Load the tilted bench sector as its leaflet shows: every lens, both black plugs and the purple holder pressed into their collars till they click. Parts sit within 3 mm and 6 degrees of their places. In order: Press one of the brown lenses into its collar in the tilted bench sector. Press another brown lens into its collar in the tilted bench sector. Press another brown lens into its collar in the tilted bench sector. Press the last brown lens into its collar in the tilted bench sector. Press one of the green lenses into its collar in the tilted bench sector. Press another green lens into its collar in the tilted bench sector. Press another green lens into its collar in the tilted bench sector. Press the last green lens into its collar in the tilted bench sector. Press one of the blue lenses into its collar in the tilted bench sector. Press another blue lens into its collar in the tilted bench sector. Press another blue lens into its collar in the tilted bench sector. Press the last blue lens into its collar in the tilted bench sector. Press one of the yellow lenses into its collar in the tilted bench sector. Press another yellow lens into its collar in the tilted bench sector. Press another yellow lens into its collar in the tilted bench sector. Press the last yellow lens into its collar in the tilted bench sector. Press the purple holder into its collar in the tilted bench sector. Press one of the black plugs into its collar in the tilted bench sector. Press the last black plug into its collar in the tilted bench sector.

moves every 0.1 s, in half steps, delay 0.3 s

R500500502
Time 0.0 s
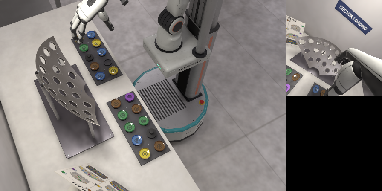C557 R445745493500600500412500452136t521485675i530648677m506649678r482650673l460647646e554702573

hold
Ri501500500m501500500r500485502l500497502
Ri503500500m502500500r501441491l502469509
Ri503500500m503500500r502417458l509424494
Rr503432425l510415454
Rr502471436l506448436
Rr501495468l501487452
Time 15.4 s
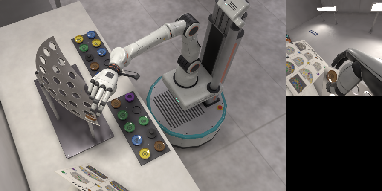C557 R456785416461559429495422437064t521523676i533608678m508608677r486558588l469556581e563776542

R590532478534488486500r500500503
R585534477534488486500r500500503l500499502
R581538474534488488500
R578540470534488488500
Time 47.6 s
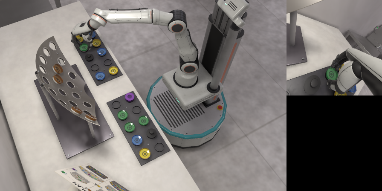C557 R409837558498600500407498536046t522532677i534599678m509598678r486558585l470557577e546780550

R523442423494498525500
R524448415493498530500r500502498l500501498
R525452410491498532500
R525460408493498532500
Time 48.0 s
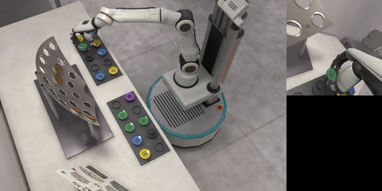C557 R412823546484599497408486535045t522532676i534599678m509598678r486558581l469559573e555777549

R523464409493496530500
R519470408491496530500
R517474408491498530500
R514480404493498528500
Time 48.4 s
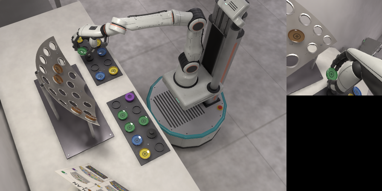C557 R416812527461592493413465535045t522532676i534599678m509598678r486560579l469560572e570775549

R510484403492496526500
R502494406494496523500
R494504416495498519500
R484514440496498513500
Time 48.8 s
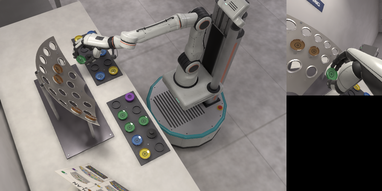C557 R418806505442580488422449536045t522532676i534599678m509598678r486560579l469560572e576775551

R479520471497498507500
R486512490
hold
R501498504498500502500
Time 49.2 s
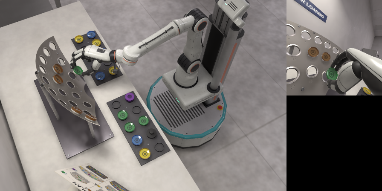C557 R416807489432572485428440536045t522532676i534599678m509598678r486560579l469560572e571775548

R501500504
hold
hold
hold
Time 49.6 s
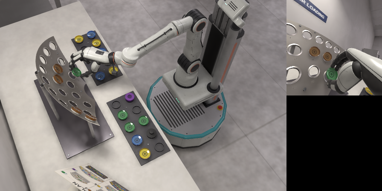C557 R415808488431571484429440536045t522532676i534599678m509598678r486560579l469560572e569775547

R500498502
R501498504
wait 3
R494504501
R488512500
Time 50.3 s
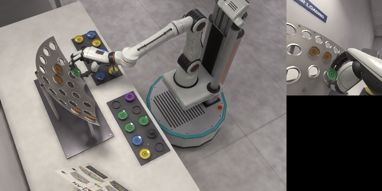C557 R414808489431571484429440536045t522532676i534599678m509598678r486560579l469560572e570775547

R486516500
R487512498
R489510498
R490510500
R492508499
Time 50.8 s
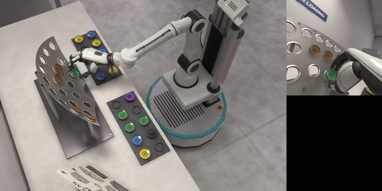C557 R412811488431571484429440536045t522532676i534599678m509598678r486560579l469560572e568776546

R494506499
R496504501
hold
hold
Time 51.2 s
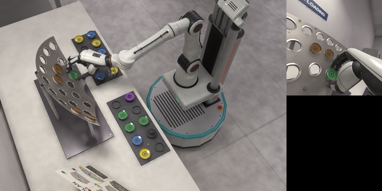C557 R410813488431571484429440536045t522532676i534599678m509598678r486560579l469560572e565776544

R498502502t502520496i498490498m500490497
R500500502t500499500i500499500m500499500
Ri500501500m500501500
Rt500499500i500502500m500502500
Rt500499500i500502500m500502500
Rt500498500i500502500m500502500
Rt500496500i500504500m500505500r500500504l501498505
Rr500498505l500498504
R509492503t499495500i499504500m500505500l501496505
R523478504502500498500t499493500i499504500m500504500r500498508l501498506
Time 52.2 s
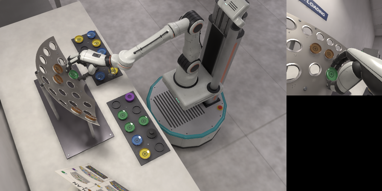C557 R410813488431571484429440536052t522529676i534603678m509602678r486560579l469560572e565776544

R544464496503498493500t500497500
R567464478504496485500r500499506l501500505
R583472461506494479500t500501500
R585484449510494474500t500501500r500500503l500500503
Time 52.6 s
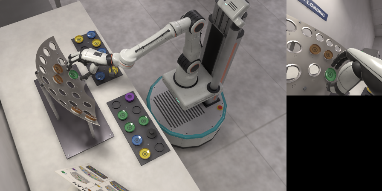C557 R413811488432572484428440536064t521523676i534608678m509608678r486557588l470555580e567776546

R583496441509492472500
R580506433511490470500l500500501
R578512432511490468500
R573518431510492466500
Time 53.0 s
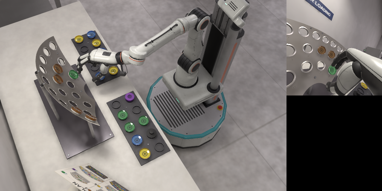C557 R433806477447583486417452529064t521524676i533609678m509609678r486557594l470555584e574775550

R573522431510492466500
R571528429510490466500
R569534429511490468500
R565540432509492470500
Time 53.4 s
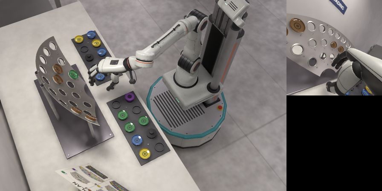C557 R449810465465593490408468522064t521524676i533609678m509609678r486557594l470555585e571775547

R560546437507492472500
R553554442508494474500
R541556454507494481500
R526550473502496487500
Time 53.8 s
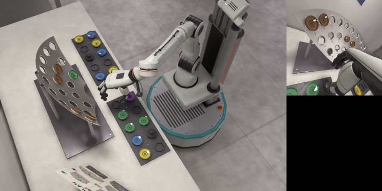C557 R465818450487599496402487514064t521524676i533609678m509609678r486557594l470555585e565777538

R510534490499498492500
R502516500499500496500
hold
R500498502
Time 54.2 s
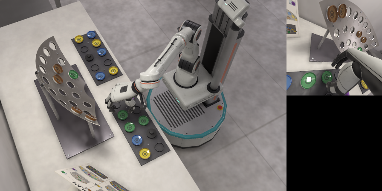C557 R474830441499600500401499511064t521524676i533609678m509609678r486557594l470555585e562778530

hold
R500504502
R502516502
R503526504t500505500i500495500m500494499
R503530504
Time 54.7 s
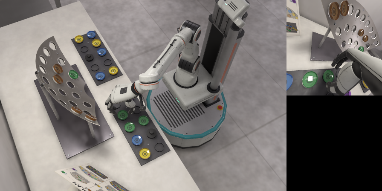C557 R474831441500600500401500511064t521524676i533609678m509609678r486557594l470555585e561778530

R500528502i500495500m500495500
R500522502t500504500i500495500m500496500
R501514504i500495500m500496500
Rt500504500i500495500m500495500
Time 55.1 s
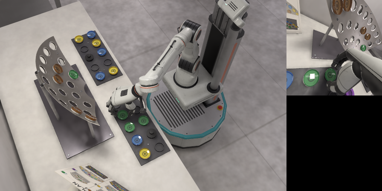C557 R474838441500600500401500511054t521528676i533604678m509603678r486557594l470555585e562778530

R500500502t500505499i500498499m500498499
Rt501520496i499492498m500493497r499501497l501501497
Rt503533491i498485496m500487495r500500496l501501496
Rt503538489i498482495m500483494r500500496
Ri498480495m500482494r500500496l501501496
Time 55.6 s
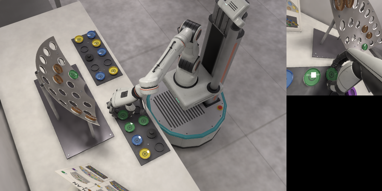C557 R474840441500600500401500511049t521530677i534600678m509600678r486557594l470555585e562778531

Rr500500496
Rr500501496l500501497
R500490502t504537489r500501496l500500497
R499470504498500502500
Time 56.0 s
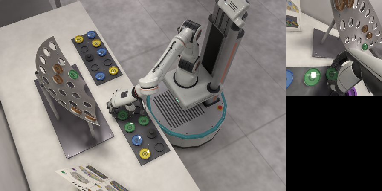C557 R474840441500600500401500511046t521532676i534600678m509599677r486557588l470557579e562778531

R492448510497500509500r499501496l500501497
R477432522494500515500
R463428535491498520500r499501497l500501497
R451430543490498524500
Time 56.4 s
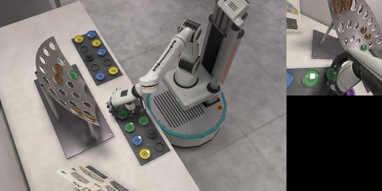C557 R473834442497600499401497511046t522532676i534600678m509599677r486558583l470558575e563778532

R443436548489498528500r500502498l500501499
R440444551487498533500
R438450551487498533500
R436456552487498533500
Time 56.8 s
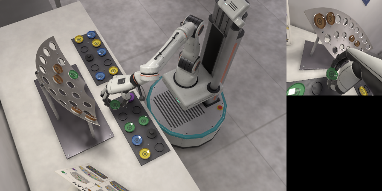C557 R463821448482598493402483510046t522532676i534600678m509599677r486559580l469559573e566777538

R434460550487498533500
R432464550488498535500
R427470549488498535500
R421474550487500533500
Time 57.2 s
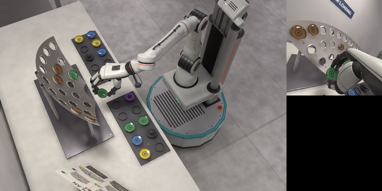C557 R448810459461590483408462511046t522532676i534600678m509599677r486560580l469560572e571775547

R420482544487500529500
R421492538488500526500
R429504526491500520500
R449514509496500513500
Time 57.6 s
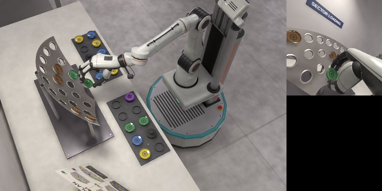C557 R430802468441577475419443514046t522532676i535600678m509599677r486560580l469560572e575775550

R470516501
R487508498499500504500
hold
hold
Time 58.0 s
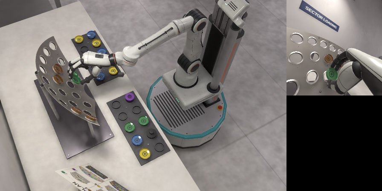C557 R416803472433569471426435516046t522532676i535600678m509599677r486560580l469560572e570775547

hold
R496506501
R490512500
R486514498
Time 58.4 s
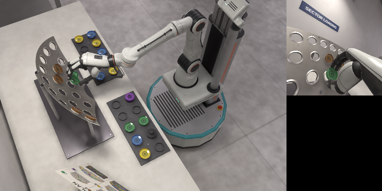C557 R415804472432568471427434516046t522532676i535600678m509599677r486560580l469560572e569776546

R487512496
R489510496
R491508497t505537489m499483495
R492506499
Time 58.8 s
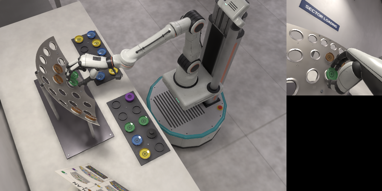C557 R413807471433568471427434516046t522532676i535600678m509599677r486560580l469560572e566776545

R494506499
R496504499
hold
hold
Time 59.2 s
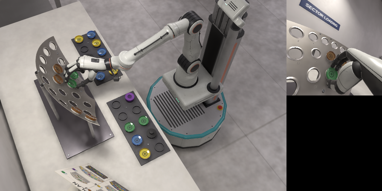C557 R411809470432568471427434516046t523532676i535599678m508598677r486560580l469560572e565776544

R498502500t502520496i498490498m500492498
R500500502t500499500i500499500m500499500
Ri500501500m500501500
Rt500499500i500501500m500501500
Rt500499500i500502500m500502500
Rt500498500i500502500m500503500
R502498502t500497500i500503500m500503500
R515484507502498500500t499492500i499507500m500507500r500497504l500500503
R534470510504494497500i499505500r500497509l501497507
R556462509507490495500t499497500r500497509l502495506
